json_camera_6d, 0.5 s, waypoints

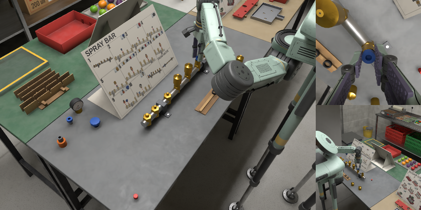R 178 -216 1158, -1 67 74, -27 -72 64, 21. Base. Camera 830, 0 -67 -75
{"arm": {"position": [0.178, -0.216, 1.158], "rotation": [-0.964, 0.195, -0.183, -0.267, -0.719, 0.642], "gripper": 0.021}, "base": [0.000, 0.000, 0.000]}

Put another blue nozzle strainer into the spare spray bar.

{"arm": {"position": [0.178, -0.214, 1.160], "rotation": [-0.964, 0.195, -0.183, -0.267, -0.719, 0.642], "gripper": 0.016}, "base": [0.000, 0.000, 0.000]}
